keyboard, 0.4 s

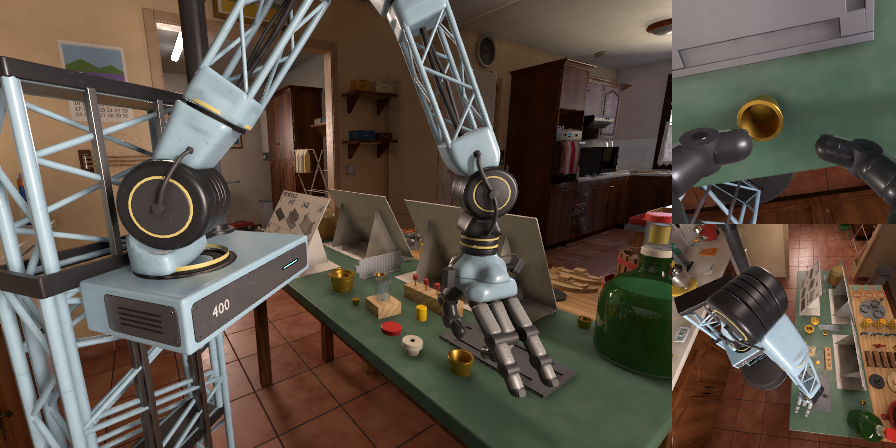R 237 338 522, 0 100 0, 30 0 -95, 48, tips 0 -37 160, 30 124 157, 0 35 162, -30 124 157. Base. Camera 1210, -1 21 98, 100 3 0

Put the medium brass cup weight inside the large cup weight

> a4 f8 w9 z3 thumb 0 1 -1
